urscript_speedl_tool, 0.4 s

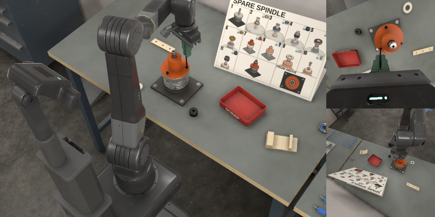R -9 1150 1174, 0 100 -1, -62 0 79, 4. Base. Camera 1349, -7 78 62, 100 9 0

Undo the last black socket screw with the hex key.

speedl(in_tool([0.004, -0.008, -0.002, -0.01, 0.01, 2.22]), a=5)
rq_move(255)
set_base([0.000, 0.000, 0.000])
